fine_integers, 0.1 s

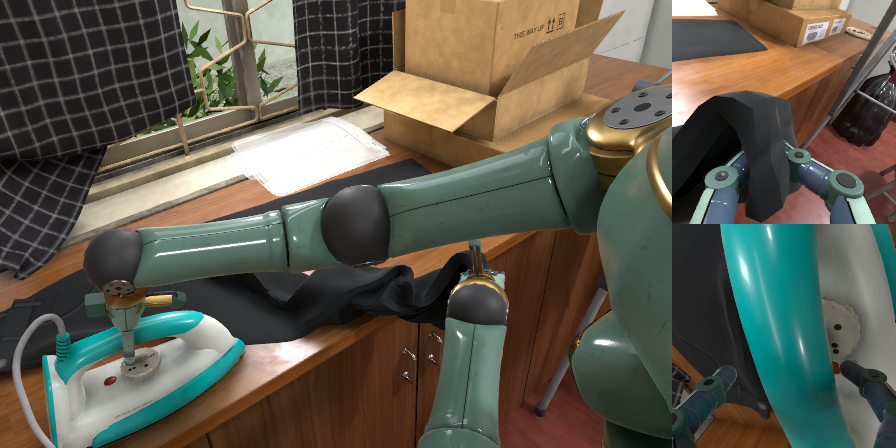R 592 -191 887, 34 -28 -90, -36 84 -40, 58, tips 0 -33 96, 0 37 96. L 140 -357 876, -15 -91 -38, -98 10 16, 0, tips 0 -2 94, 0 -6 99. Camera 233 253 1357, 15 -82 -55, -99 -14 -6
59209,-19088,88710,-6176,27434,-5226,5848,0,-3274,9608,0,3664,9578,13968,-35682,87601,14559,-14452,7963,0,0,-204,9356,0,-599,9861

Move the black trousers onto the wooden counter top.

59191,-19077,88691,-6180,27441,-5225,5537,0,-3293,9590,0,3336,9626,13933,-35680,87636,14548,-14457,7962,0,0,-2668,6751,0,3601,4232
